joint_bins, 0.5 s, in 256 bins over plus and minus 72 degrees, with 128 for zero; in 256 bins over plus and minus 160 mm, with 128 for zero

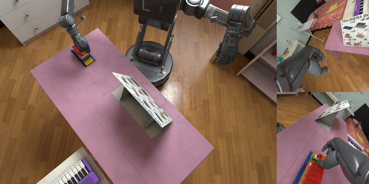R joints 98 85 -102 105 116 -54 -52, 416 -366 122, 0 0 -100, 50 87 0, 19, tips 15 23 124, 15 70 126, 7 44 72, -10 40 64, -22 39 58. L joints 93 79 -38 112 81 -109 39, 390 428 408, 0 0 -100, -97 -25 0, 26, tips 15 -26 124, 21 -67 126, 4 -67 125, -12 -68 122, -28 -70 109. Torso joints 218. Base. Camera 1014 186 1223, -35 -9 -93, -32 95 3

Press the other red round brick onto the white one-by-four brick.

138 138 143 148 125 111 151 50 128 128 128 128 128 128 128 128 128 128 128 129 128 128 128 128 128 128 128 128 128 128 69 128 128 128 128 128 128 128 128 128 128 128 128 128 128 128 128 128 128 128
